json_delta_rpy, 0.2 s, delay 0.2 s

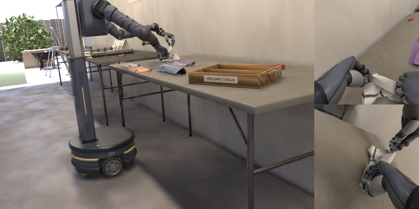R 568 -60 814, 12 -11 -99, 85 53 4, 12, tips 16 39 121, 21 64 124, 4 67 124, -12 66 122, -27 68 110. L 686 0 924, 0 -35 -94, -86 49 -18, 0, tips 15 -40 126, 21 -54 126, 3 -50 127, -13 -47 122, -27 -49 109. Base. Camera -507 -2321 1086, 39 89 -25, 90 -42 -8

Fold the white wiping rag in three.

{"right": {"position": {"x": -0.8, "y": -1.1, "z": 0.1}, "grip": 0.00, "thumb": {"thumb_x": 0.0, "thumb_y": 2.2, "thumb_z": -0.2}, "index": {"index_x": -0.1, "index_y": -2.1, "index_z": -0.1}, "middle": {"middle_x": 0.0, "middle_y": -2.4, "middle_z": 0.0}, "ring": {"ring_x": 0.0, "ring_y": -2.0, "ring_z": 0.0}, "little": {"little_x": 0.0, "little_y": -1.3, "little_z": 0.0}}}
